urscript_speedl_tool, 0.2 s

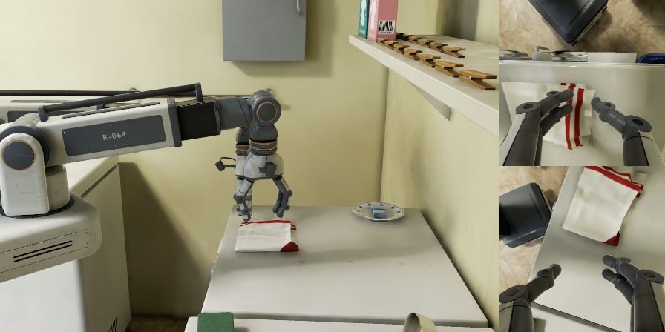R 28 449 1145, 0 100 9, 92 -3 38, 60, tips 0 -39 145, 12 38 146, -12 38 147. L -13 527 1369, -2 99 -16, 11 16 98, 25, tips 0 22 146, 12 -20 147, -12 -20 146. Camera 575, 0 28 96, 100 1 0

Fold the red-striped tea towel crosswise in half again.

speedl(in_tool([0.000, 0.000, 0.000, 0.00, 0.00, 0.00]), a=5) # right
rq_move(133) # right
set_thumb([0.000, 0.000, 0.000]) # right
set_index([0.000, 0.000, 0.000]) # right
set_middle([0.000, 0.000, 0.000]) # right
speedl(in_tool([0.031, -0.004, -0.036, 0.00, 0.00, 0.00]), a=5) # left
rq_move(170) # left
set_thumb([0.000, 0.025, 0.000]) # left
set_index([0.000, -0.021, 0.002]) # left
set_middle([0.000, -0.023, 0.000]) # left
